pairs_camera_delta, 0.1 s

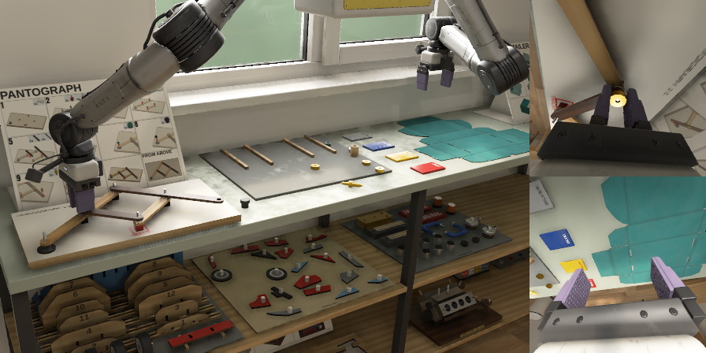R 539 -294 1833, -2 93 38, 87 -17 47, 94. L -395 57 1247, -2 93 38, -64 -30 71, 23. Base. Camera 600, 2 -93 -38

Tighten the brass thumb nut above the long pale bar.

R: position x=+0 y=+0 z=+0 | L: rotation rx=-0.1 ry=+0.2 rz=+0.1 grip=+11
